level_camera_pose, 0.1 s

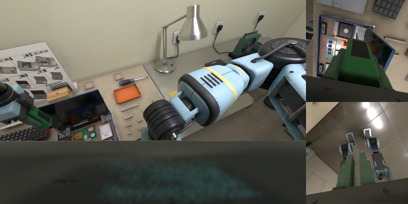R 22 446 122, 0 100 1, 100 0 0, 11. L -432 400 211, 0 100 0, -42 0 91, 42. Base. Head 0 54. Camera 1418, 0 81 58, 100 0 0
R506612281500600501600500500011 L392600303500600500458500591042 B500500500 E500500

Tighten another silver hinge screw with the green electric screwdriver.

L392601303500600500458500591032
